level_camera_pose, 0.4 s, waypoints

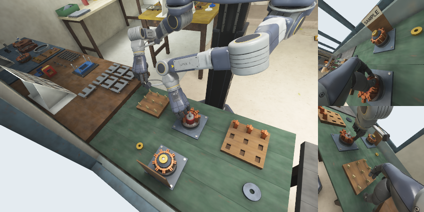R -157 513 614, 0 100 0, -4 0 -100, 52, tips 15 14 124, 24 81 126, 6 80 125, -10 40 66, -21 39 59. L 6 562 382, 19 98 -3, -13 5 99, 0, tips 16 -38 124, 16 -57 125, 7 -45 63, -10 -43 56, -22 -42 51. Base. Camera 1441, -13 77 63, 99 17 0
R461628403500600500496500400052t500500500i500500500m500500500r500500500l500500500 L502641346519598497487505599000t500500500i500500500m500500500r500500500l500500500 B500500500

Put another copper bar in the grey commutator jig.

R461628403500600500495500400052t500501500l500500499 L502642345519598498486505599000t501484495i502514495m500500501
